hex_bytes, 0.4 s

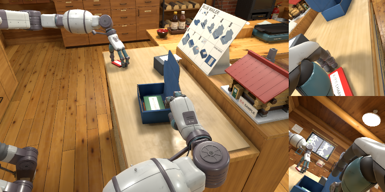R 88 442 548, -14 57 81, -9 -82 56, 14, tips 21 41 153, 30 75 155, 6 76 155. L -172 581 1222, 1 100 -1, -70 2 71, 100, tips 21 2 153, 30 -118 155, 6 -118 154. Base. Camera 1388, 0 57 82, 100 1 0

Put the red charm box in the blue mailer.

800800800800800800E128008008008008008008008008008008008008008008005F38007567FE8008B08028018A67FD800800800
